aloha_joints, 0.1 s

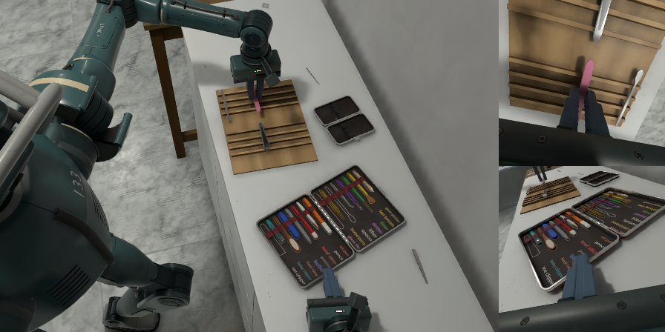R joints 63 7 -71 47 -52 64 -88, 536 99 816, -19 90 -40, 98 21 1, 0. L joints 114 100 -118 104 85 -86 -64, 319 531 835, 1 0 -100, -93 -36 0, 10. Torso joints 311. Base. Camera 422 -244 1747, -8 52 -85, 99 16 1
[1.995, 1.753, -2.066, 1.815, 1.483, -1.509, -1.122, 0.09, 1.094, 0.130, -1.234, 0.816, -0.908, 1.118, -1.536, 0.00, 0.311, 0.000, 0.000, 0.000]

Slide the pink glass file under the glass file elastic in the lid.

[1.990, 1.663, -2.056, 1.845, 1.542, -1.485, -0.973, 0.00, 1.093, 0.127, -1.239, 0.809, -0.914, 1.119, -1.538, 0.00, 0.311, 0.000, 0.000, 0.000]
